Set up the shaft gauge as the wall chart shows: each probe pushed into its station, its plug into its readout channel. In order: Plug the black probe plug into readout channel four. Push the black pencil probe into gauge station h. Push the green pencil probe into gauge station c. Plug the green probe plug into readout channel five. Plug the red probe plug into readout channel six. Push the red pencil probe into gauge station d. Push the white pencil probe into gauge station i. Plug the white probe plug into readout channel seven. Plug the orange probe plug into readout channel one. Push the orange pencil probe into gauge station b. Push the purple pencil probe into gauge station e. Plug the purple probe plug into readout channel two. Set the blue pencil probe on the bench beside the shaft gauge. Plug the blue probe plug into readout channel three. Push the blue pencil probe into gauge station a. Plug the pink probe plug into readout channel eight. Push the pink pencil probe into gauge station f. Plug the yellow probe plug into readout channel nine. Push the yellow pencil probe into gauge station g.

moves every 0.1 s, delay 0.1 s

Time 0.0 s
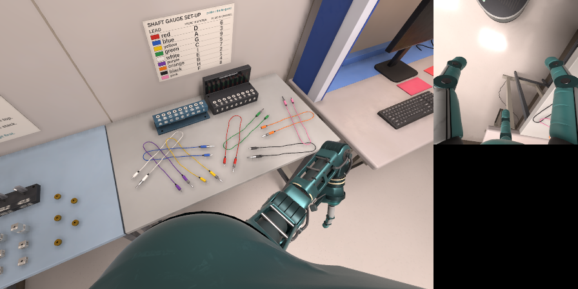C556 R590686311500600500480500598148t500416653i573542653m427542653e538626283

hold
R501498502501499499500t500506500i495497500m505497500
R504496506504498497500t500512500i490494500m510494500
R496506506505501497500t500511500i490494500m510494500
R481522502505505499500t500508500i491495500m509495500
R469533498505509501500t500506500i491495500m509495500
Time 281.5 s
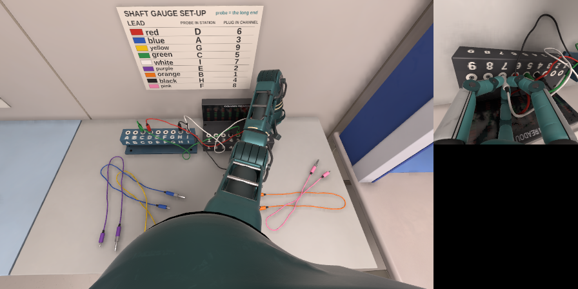C556 R536660374469594512412467533007t500487651i509505652m490506652e518611311

R499514500t500529480i465480468m534480469
R498516501
R498518501t500529481
R499516501
hold
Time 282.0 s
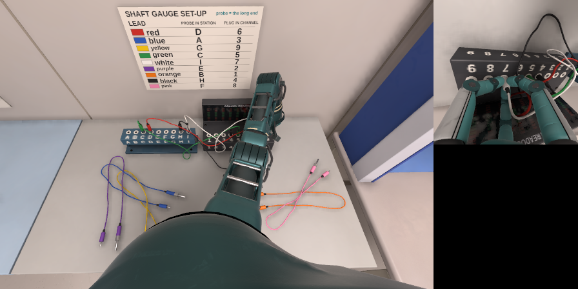C556 R536662375469594513412466533006t500488651i509505651m490506651e519611312

hold
R499511501
R499507501
R499505501
R499502501
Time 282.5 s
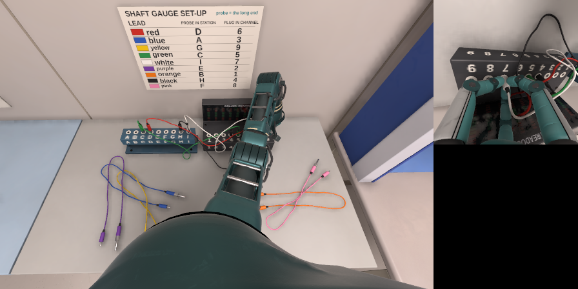C556 R536661374469594512412467533006t500488651i509505651m490506651e518611311

R499500501
R499499501
hold
hold
R499499501
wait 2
R499499500t500526483i468482472m531482473
R500500500t500513492i483490487m517490487
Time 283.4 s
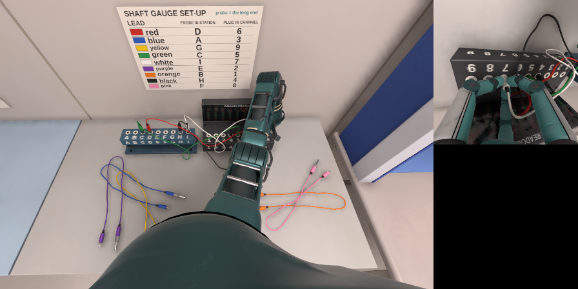C556 R536661374469594512412467534006t500488651i509505651m490506651e518611311

Rt500498499i501501498m499501498
Rt500492501i509505501m492505501
R500499500t500492502i510506502m491505502
Rt500493502i509505502m492505502
R500499499t500498500
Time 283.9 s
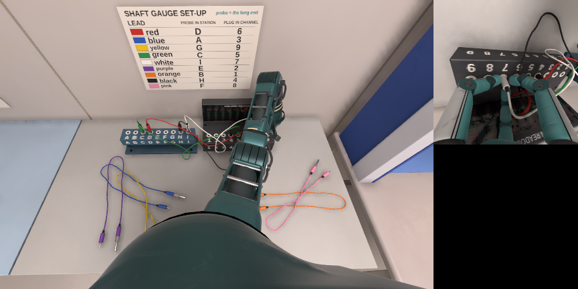C556 R536661374469594512412466533023t500479652i517510652m483510652e518611311

R500496499m499500501
R502490499t500501500m501499500
R504484499
R504480498i499499500
R504480498i498499500
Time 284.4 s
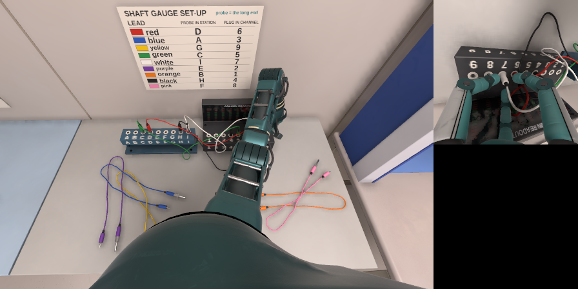C557 R537656373469594512412466533027t500479653i520512653m481511653e519610311

R503485499
R502490500
hold
hold
hold
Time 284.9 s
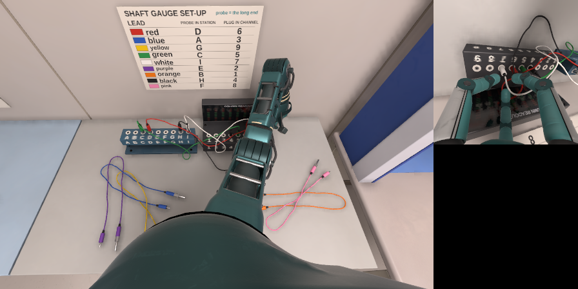C557 R538650373469594512412466533026t500479653i519511653m482511653e520608312

R500500499
hold
hold
hold
R503493502502498499500t500499500i501500500m499500500
R508487501503496498500
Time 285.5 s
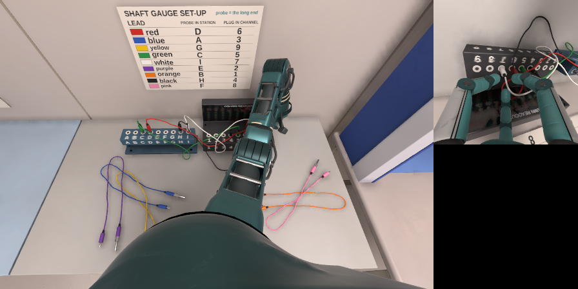C556 R538650373468594512412466533026t500479653i519511653m481511653e520608312

R514492489502492496500
R518502476501488495500
R519510466500485495500
R518513460499484495500
R514514460499484494500
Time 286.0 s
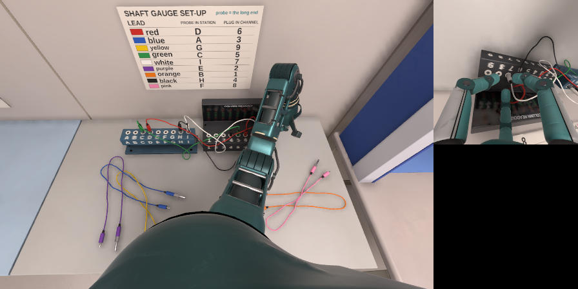C557 R547649362474596509405473513027t500478653i519511653m481511653e522619302

R509512464500484493500
R502512468500484493500
R495513472500484493500
R489515475500484494500
R484517476500484494500
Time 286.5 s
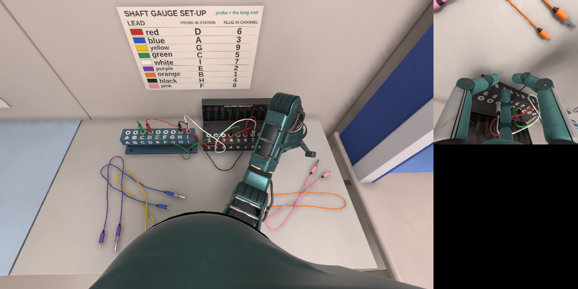C556 R549656343485599503402486484027t500478653i519511653m481511653e516634287

R481518477500484494500
R481517478500485494500
R482515480500486494500
R485513483500488495500
R488510487500490496500
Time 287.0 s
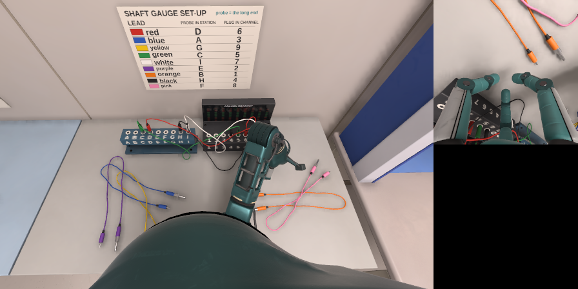C556 R540665332496600500410497457027t500478653i519511653m481511653e506643271

R491507490500493497500
R494505493500495498500
R496503496500497499500
hold
hold
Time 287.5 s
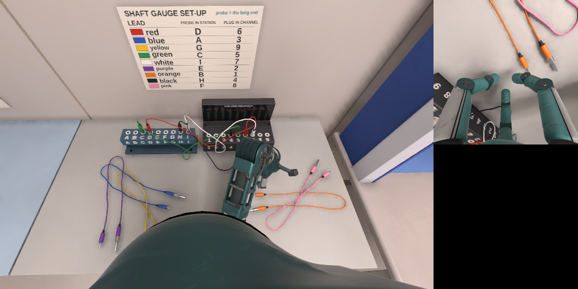C556 R536668327501600500415501447027t500478653i519511653m481511653e503645265

R500500500
hold
B499500500
B491500500
B479500500
B471500500
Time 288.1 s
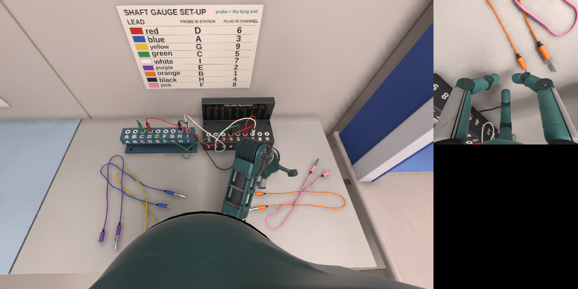C557 R536668326501600499415500447027t500478653i519511653m481511653e504645263

R501498495 B475500501
hold
hold
hold
hold
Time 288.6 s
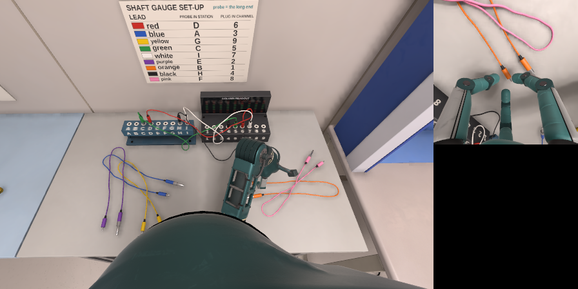C557 R536668327501600500415500447027t500478653i519511653m481511653e504645264

hold
hold
hold
hold
hold
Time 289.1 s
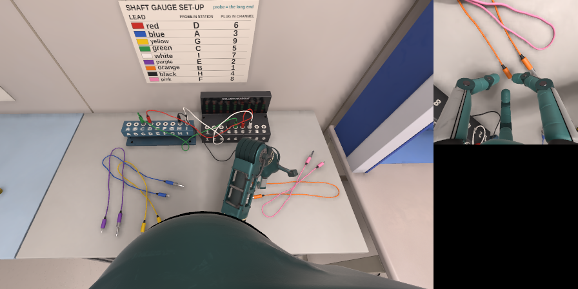C556 R536668327500600500415501447027t500478653i519511653m481511653e503645265

hold
hold
hold
hold
R501500500
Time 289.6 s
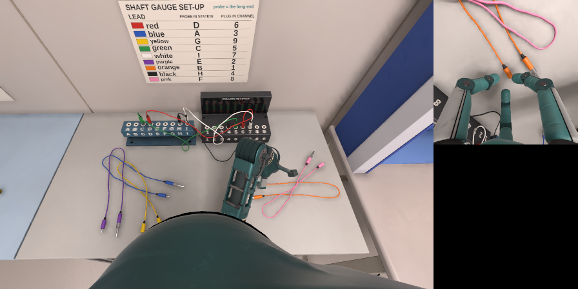C556 R536668327500600500415500447027t500478653i519511653m481511653e503645265

hold
hold
R500500499
hold
hold
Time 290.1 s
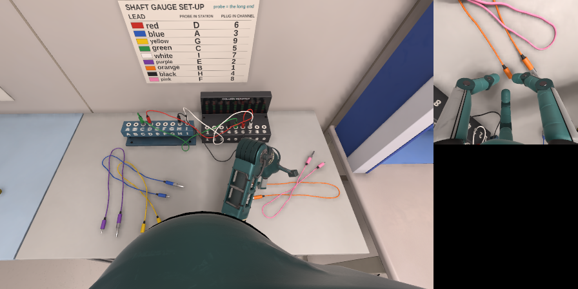C556 R536668327500600500415500447027t500478653i519511653m481511653e504645265

hold
hold
hold
R501500499500500501500
hold
R500500500
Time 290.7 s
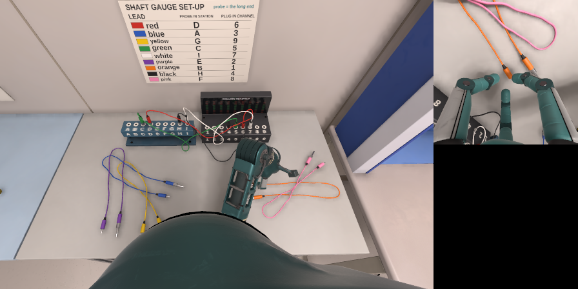C556 R537668327500600500415500447027t500478653i519511653m481511653e504645264

hold
hold
hold
R499509500
R498519500500499499500
R499521500
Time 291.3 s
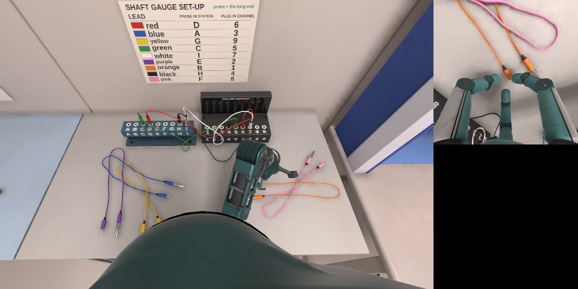C557 R536672327500600500415500447027t500478653i519511653m481511653e503646262

R500516500
R500513500
R500510500
R500506500
hold
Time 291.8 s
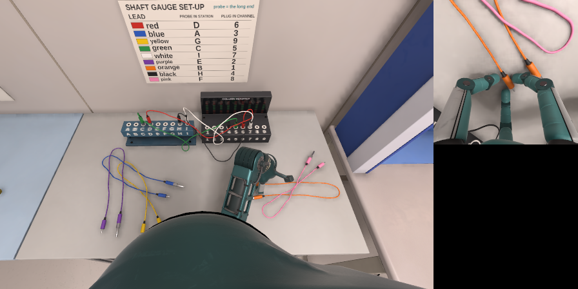C556 R536678327501600500415501447027t500478653i519511652m481511652e502647260

hold
Rt500505500i496498500m504498500
hold
Rt500505500i496498500m504498500
Rt500505500i496498500m504498500
Rt500505500i500500501m504498500
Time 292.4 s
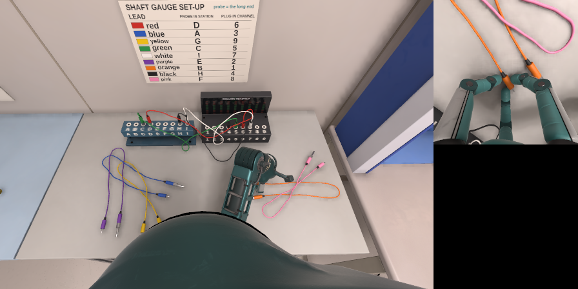C556 R536678327501600500415501447019t500483653i516509652m485509652e502647260

Rt500501500i499500500m501500500
Rt500509495i488493493m511494494
Rt500517490i477487485m521488486
Rt500523486i470483479m528484479
Rt500519488i471483479m523487482
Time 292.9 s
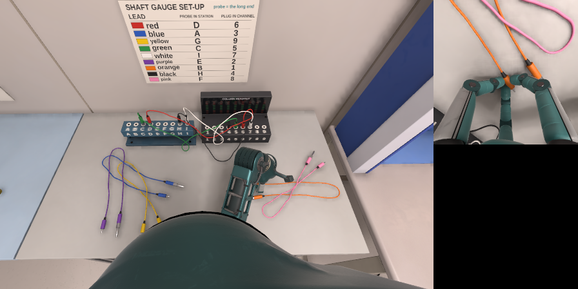C556 R536678327501600500415501447006t500492649i515509652m493504649e502647260

hold
Rt500514491
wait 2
R499493500
R499485501
R498483506500504500500
R494488511500508500500
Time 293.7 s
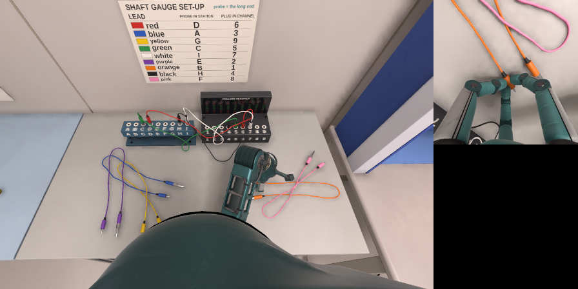C557 R536674327501600500415501447005t500493648i515509652m493504649e503646263

R490494518500513500500
R488498523500517500500
R488499526500518500500
R487500526500518500500
R487500526500519500500
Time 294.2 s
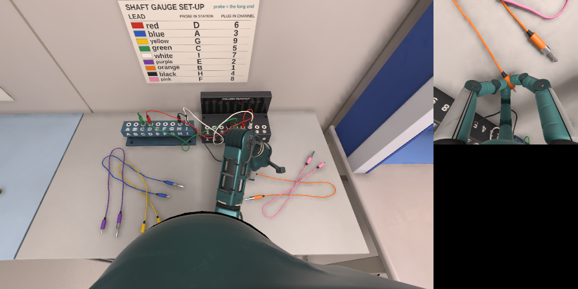C557 R530672338501600500404501473005t500493648i515509652m493504649e502642276

R487500526500519500500
R487499526500518500500
R488499524500517500500
R490500520500515500500
R493501514500511501500
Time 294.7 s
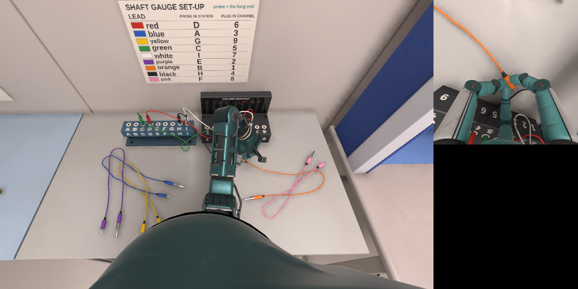C557 R524672351501600500400501504005t500493648i515509652m493504649e501635289

R501504504
R508507495
R511509490500500500500
R511509491
R509509493
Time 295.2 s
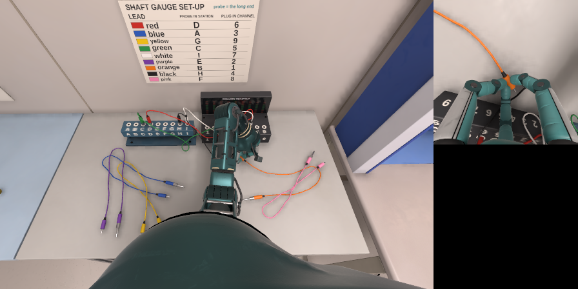C556 R525675352500600499401500514005t500493648i515509652m493504649e502634291

R506508496
R503505498
hold
hold
hold
